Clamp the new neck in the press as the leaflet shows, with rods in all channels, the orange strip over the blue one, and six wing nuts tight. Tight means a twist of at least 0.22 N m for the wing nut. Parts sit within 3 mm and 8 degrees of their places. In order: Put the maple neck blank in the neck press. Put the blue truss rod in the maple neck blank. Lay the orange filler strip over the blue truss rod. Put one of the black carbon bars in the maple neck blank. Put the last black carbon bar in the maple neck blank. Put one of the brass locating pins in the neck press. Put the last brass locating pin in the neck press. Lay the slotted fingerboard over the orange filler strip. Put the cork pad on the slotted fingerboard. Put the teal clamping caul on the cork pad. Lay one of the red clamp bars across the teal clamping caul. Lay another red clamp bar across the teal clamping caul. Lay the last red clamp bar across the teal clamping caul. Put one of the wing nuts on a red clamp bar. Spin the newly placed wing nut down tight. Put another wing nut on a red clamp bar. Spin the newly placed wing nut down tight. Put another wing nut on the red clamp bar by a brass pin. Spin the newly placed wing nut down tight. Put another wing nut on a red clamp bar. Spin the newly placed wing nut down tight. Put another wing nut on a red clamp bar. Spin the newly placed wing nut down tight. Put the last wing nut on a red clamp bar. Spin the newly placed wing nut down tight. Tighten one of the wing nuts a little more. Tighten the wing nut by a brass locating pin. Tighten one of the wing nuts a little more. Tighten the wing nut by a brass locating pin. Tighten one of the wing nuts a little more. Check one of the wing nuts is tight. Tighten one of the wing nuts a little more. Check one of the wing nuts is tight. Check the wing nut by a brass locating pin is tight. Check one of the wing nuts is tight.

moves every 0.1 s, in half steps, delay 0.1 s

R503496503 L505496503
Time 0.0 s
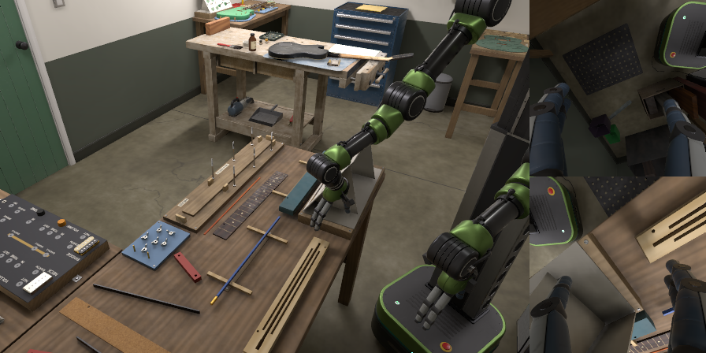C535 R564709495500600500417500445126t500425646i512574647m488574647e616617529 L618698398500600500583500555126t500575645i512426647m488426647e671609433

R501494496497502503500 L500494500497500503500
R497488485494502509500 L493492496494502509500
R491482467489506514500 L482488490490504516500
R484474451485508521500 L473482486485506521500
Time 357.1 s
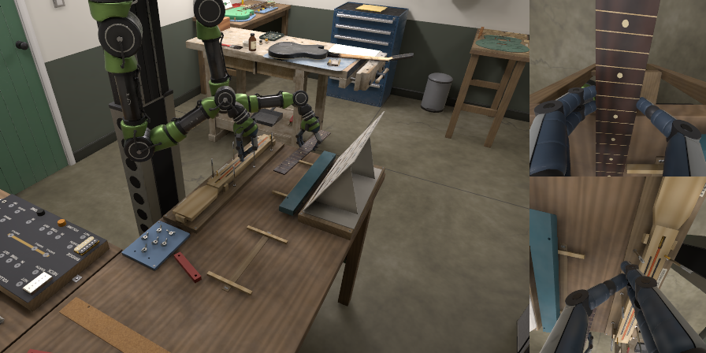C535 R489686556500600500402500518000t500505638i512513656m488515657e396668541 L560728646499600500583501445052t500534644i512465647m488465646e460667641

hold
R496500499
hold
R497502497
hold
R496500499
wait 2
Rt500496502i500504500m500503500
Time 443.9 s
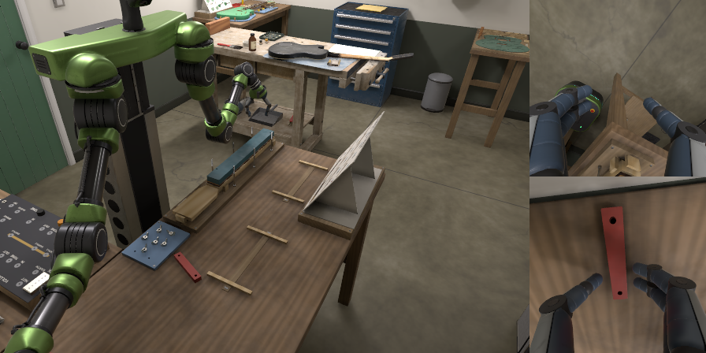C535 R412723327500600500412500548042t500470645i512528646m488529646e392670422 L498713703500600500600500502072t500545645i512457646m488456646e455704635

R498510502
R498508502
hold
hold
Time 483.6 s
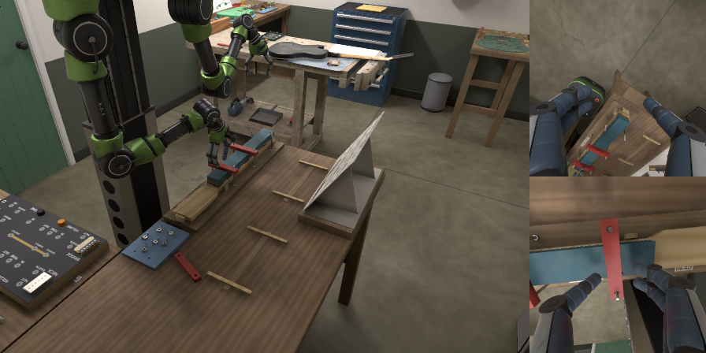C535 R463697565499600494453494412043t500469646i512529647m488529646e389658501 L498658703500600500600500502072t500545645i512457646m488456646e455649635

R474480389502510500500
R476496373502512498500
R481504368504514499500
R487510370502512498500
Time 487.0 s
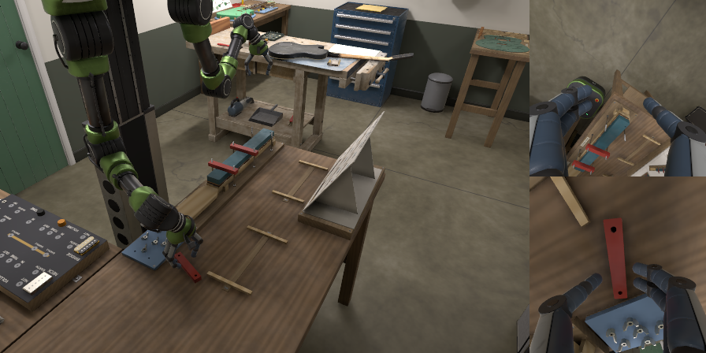C535 R446720456499600500423500437042t500469645i512529647m488529646e379657512 L498658703500600500600500502072t500545645i512457646m488456646e455649635

R496512499
R498514500
R498514500
R496514499
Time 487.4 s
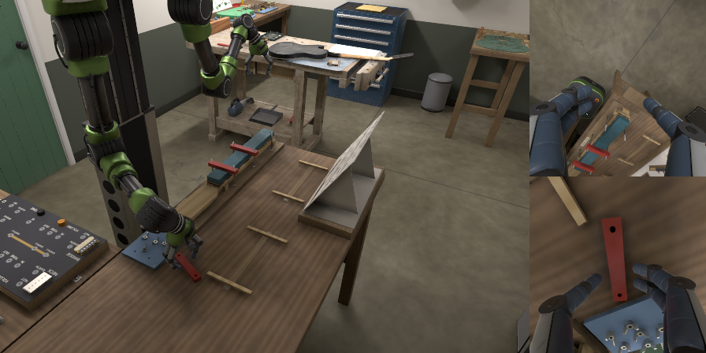C535 R446722456500600500423500437042t500469645i512529647m488529646e379657512 L498658703500600500600500502072t500545645i512457646m488456646e455649635

R496514499
R496514499500500498500
R498514500
R498512500
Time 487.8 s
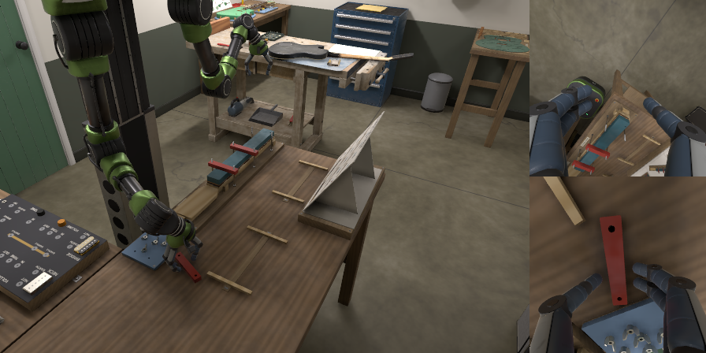C535 R445724456500600500423500437042t500469645i512529647m488529646e379657512 L498658703500600500600500502072t500545645i512457646m488456646e455649635

hold
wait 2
Rt500501500i500498500m500499500
Rt500505500i500495500m500495500
hold
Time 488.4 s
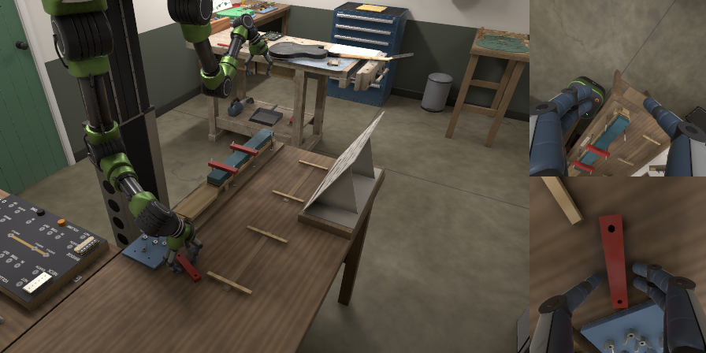C535 R445725456500600500423500437042t500470645i512528647m488529646e379657512 L498658703500600500600500502072t500545645i512457646m488456646e455649635

Rt500505500i500495500m500495500
Rt500505500i500495500m500495500
Rt500505500i500495500m500496500
Rt500505500i500495500m500495500
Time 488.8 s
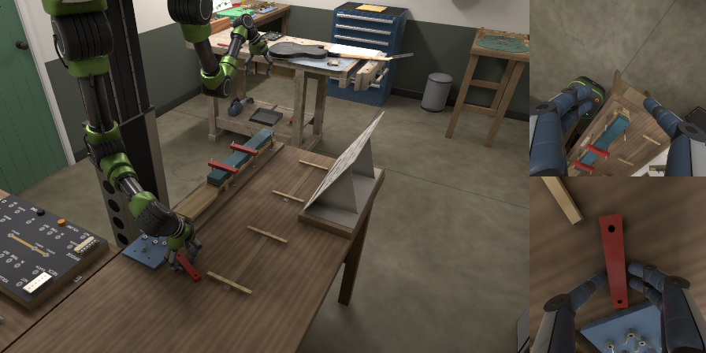C535 R445725456500600500423500437029t500476645i512522647m488523646e379657512 L498658703500600500600500502072t500545645i512457646m488456646e455649635

Rt500505500i500495500m500495500
Rt500505500i500495500
Rt500499500i500495500m500495500
Rt500502499i500498499m500499499
Rt500512495i500491496m500491497
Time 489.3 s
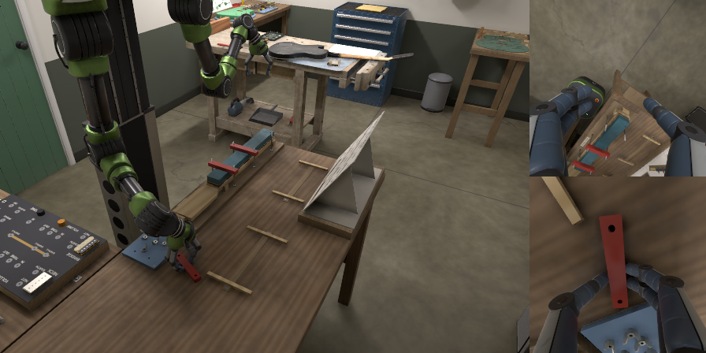C535 R445725456500600500423500437022t500479646i512518647m488518647e379657512 L498658703500600500600500502072t500545645i512457646m488456646e455649635

Rt500523490i500485493m500486494
Rt500527487i500480491m500481492
Rt500525488i500480492
hold
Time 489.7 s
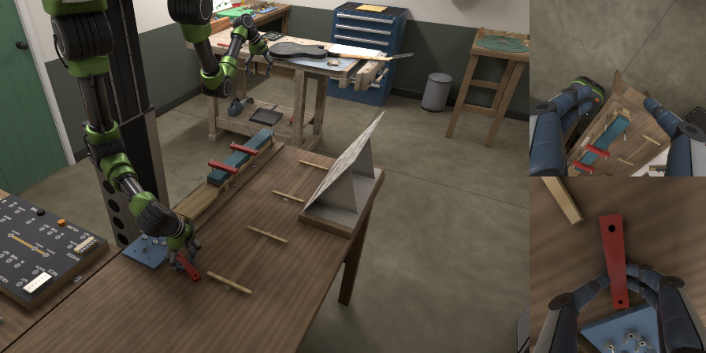C535 R445725456500600500423500437018t500482644i512517646m488518646e379657512 L498658703500600500600500502072t500545645i512457646m488456646e455649635

Rt500523489
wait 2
R498480500
R500458500
R502430502500496500500
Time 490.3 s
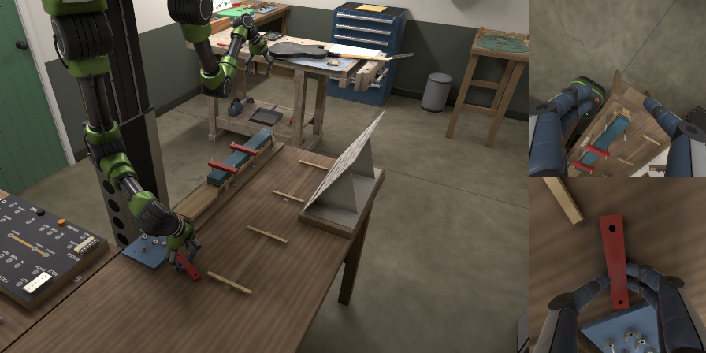C535 R445724456500600500423500437018t500483644i512517646m488518646e379657513 L498658703500600500600500502072t500545645i512457646m488456646e455649635

R505412507500494500500
R515400524500492500500
R526396541502490500500
R535406561502486500500
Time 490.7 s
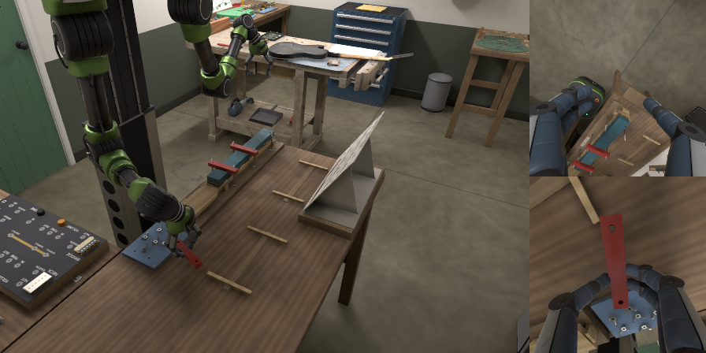C535 R447709459500600500425500434018t500483644i512517646m488518646e378657513 L498658703500600500600500502072t500545645i512457646m488456646e455649635

R542418577502486500500
R549436591500484500500
R555450599500486500500
R560464604502486498500
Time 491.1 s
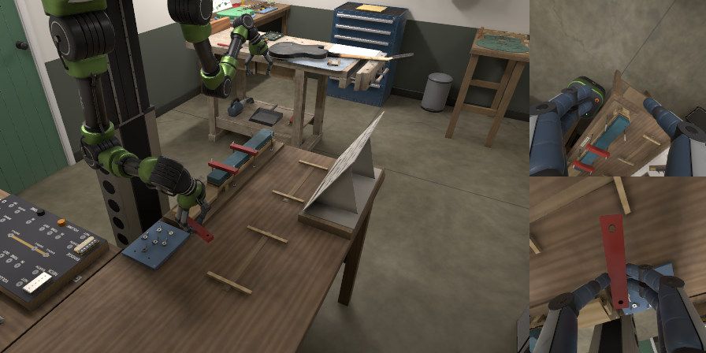C535 R455696472499600500431499428018t500483644i512517646m488518646e376657511 L498658703500600500600500502072t500545645i512457646m488456646e455649635

R564472607502486498500
R564482607502486498500
R564488607502488498500
R563494609502490498500
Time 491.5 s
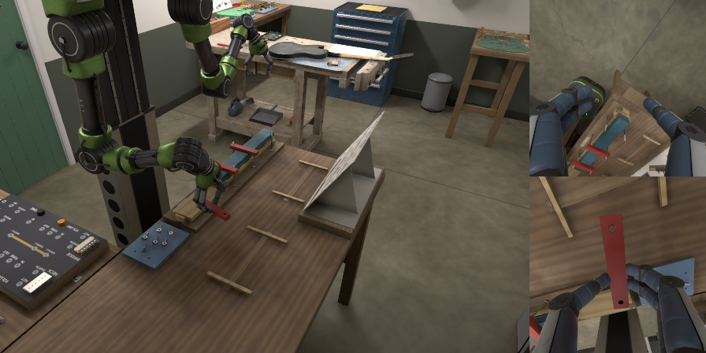C535 R465692490499600499437499423018t500483644i512517646m488518646e376657506 L498658703500600500600500502072t500545645i512457646m488456646e455649635

R561496608502492498500
R561500608502492498500
R561500608502492498500
R561500608500492498500t500522490i500479491m500480491
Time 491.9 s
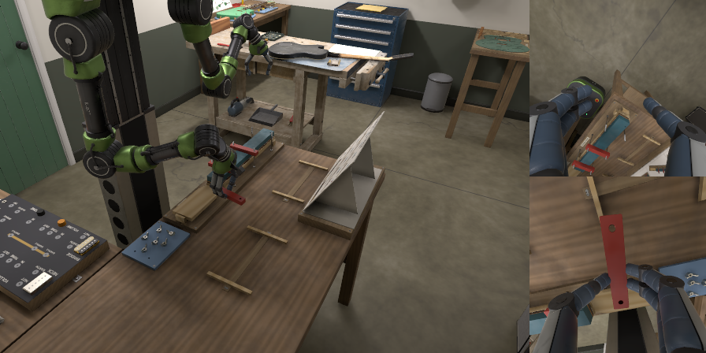C535 R476691508499600500441499419018t500483644i512517646m488518646e382658501 L498658703500600500600500502072t500545645i512457646m488456646e455649635

R563500609500492498500
R562500606500492498500
R562498606502494498500
R559498608502494498500
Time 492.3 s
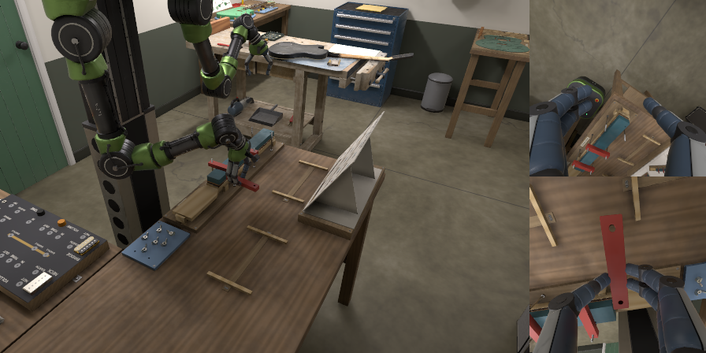C535 R486691526500600499445499417018t500483644i512517646m488517646e393658501 L498658703500600500600500502072t500545645i512457646m488456646e455649635

R559500612502494498500
R559500612502492498500
R557500611502492498500
R556498607500492498500
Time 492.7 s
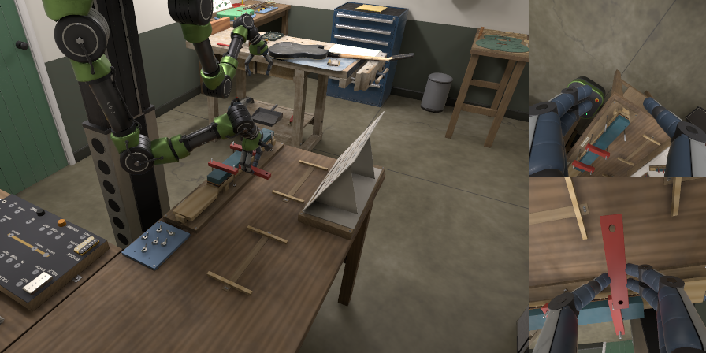C535 R497691545499600500448500415018t500483644i512517646m488517646e405656505 L498658703500600500600500502072t500545645i512457646m488456646e455649635

R553498600500494498500
R544496584
R535496563502496498500
R520496537
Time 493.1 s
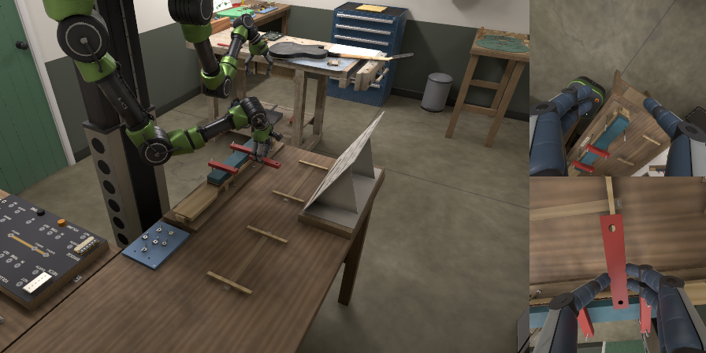C535 R506692561499600500451500413018t500483644i512517646m488517646e418653513 L499658703500600500600500502072t500545645i512457646m488456646e455649635

hold
hold
hold
hold
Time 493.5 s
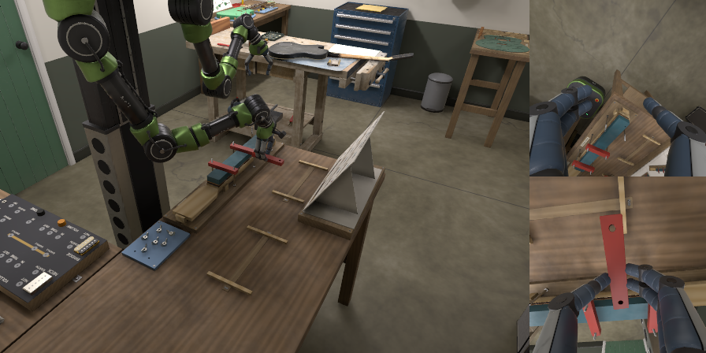C535 R508691565500600501452500412018t500483644i512517646m488517646e421651515 L498658703500600500600500502072t500545645i512457646m488456646e455649635

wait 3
R496498499
hold
hold
B498502500
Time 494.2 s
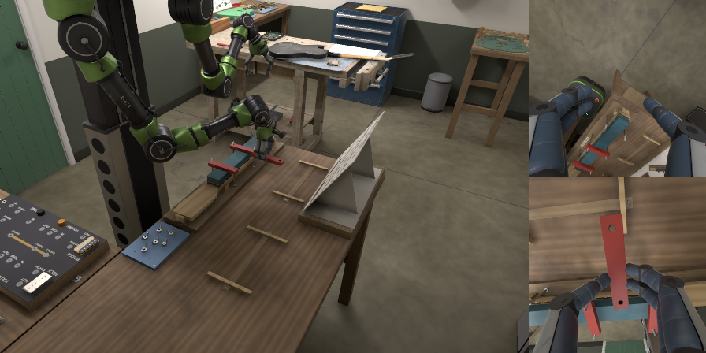C535 R508691565500600501452501412018t500483644i512517646m488517646e421651515 L498658703500600500600500502072t500545645i512457646m488456646e455649635

B493509500
B486519500
R496496507498500500500 B478530500
B471538500
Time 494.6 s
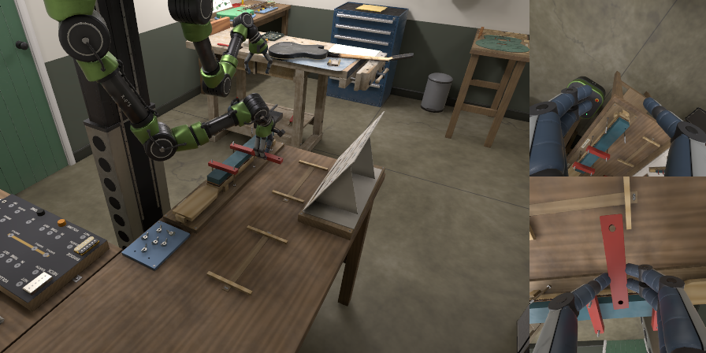C535 R507691570500600501452501412018t500483644i512517646m488517646e420651520 L498657708500600501600500502072t500545645i512457646m488456646e454649640

B466544500
B464549500
Rt500521491i500478490 B462551499
B462551499
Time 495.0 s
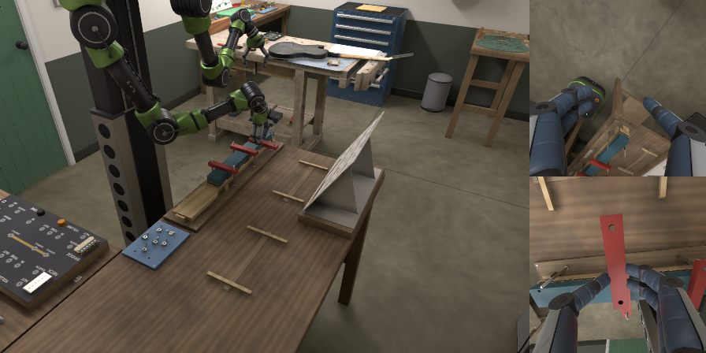C535 R503691597500600500452500412018t500483644i512517646m488517646e417651543 L494658735500600500600500502072t500545645i512457646m488456646e451649663

B464548500
B467544500
B471538500
B477530500
